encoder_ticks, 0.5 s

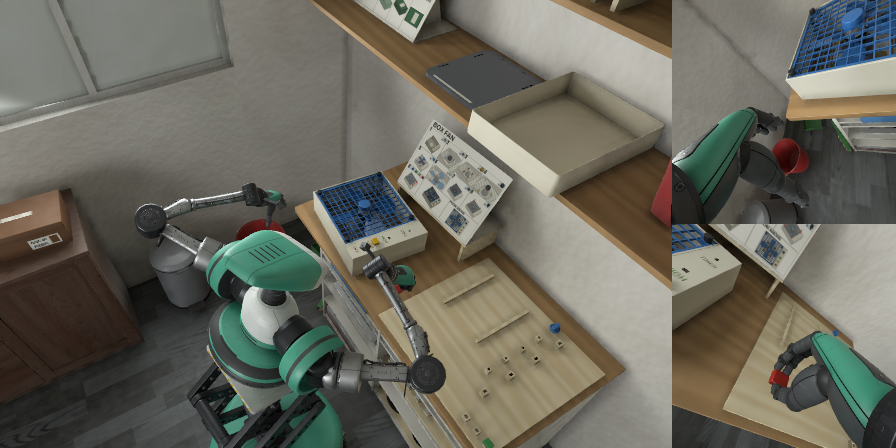R joints 109 52 -72 129 66 -103 83, 483 -142 958, 1 0 -100, 97 -23 1, 17, tips 15 30 124, 24 61 126, 7 62 125, -10 42 56, -22 42 51. L joints 70 135 -43 144 91 -56 53, 365 405 946, 0 1 -100, -90 -43 -1, 96, tips 15 12 123, 21 -106 124, 4 -106 125, -13 -107 122, -28 -104 102. Torso joints 138. Base. Camera -241 -705 2271, 42 52 -74, 77 -64 -1
3291,2644,1225,3513,2804,880,2987,17,15,30,124,24,61,126,7,62,125,-10,42,56,-22,42,51,2848,3583,1561,3681,3082,1408,2648,96,15,12,123,21,-106,124,4,-106,125,-13,-107,122,-28,-104,102,138,0,0,2048

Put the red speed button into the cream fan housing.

3391,2307,1096,3274,2811,888,3125,2,16,45,119,22,53,123,6,54,122,-10,42,56,-22,42,51,2848,3583,1561,3681,3084,1409,2647,96,15,12,123,21,-106,124,4,-106,125,-13,-107,122,-28,-104,102,138,0,0,2048
